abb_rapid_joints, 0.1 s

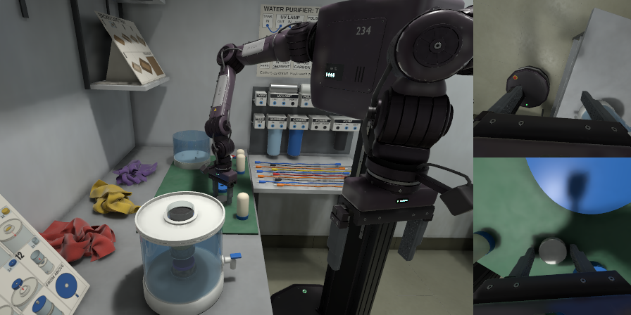R joints 65 69 -124 103 -35 -19 -81, 287 -355 786, -1 0 -100, 29 -96 0, 65. L joints 124 66 -135 123 -72 4 -147, 383 298 1048, 0 0 -100, 94 -33 0, 110. Torso joints 855. Base. Camera 726 469 1322, -48 -80 -36, -86 50 3
T_ROB_R: MoveAbsJ [65.3,69.1,-123.9,102.6,-34.7,-19.1,-80.6], vmax, fine, tool0;
T_ROB_R: g_MoveTo 65.2;
T_ROB_L: MoveAbsJ [124.4,66.2,-135.3,123.0,-71.7,4.2,-147.4], vmax, fine, tool0;
T_ROB_L: g_MoveTo 110.0;
Set_torso [855.4];
Set_base [0.0,0.0,0.0];

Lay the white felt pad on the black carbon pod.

T_ROB_R: MoveAbsJ [65.3,69.5,-124.0,102.9,-34.2,-19.4,-80.9], vmax, fine, tool0;
T_ROB_R: g_MoveTo 25.2;
T_ROB_L: MoveAbsJ [124.4,66.2,-135.3,122.9,-71.7,4.2,-147.4], vmax, fine, tool0;
Set_base [0.1,0.0,0.0];
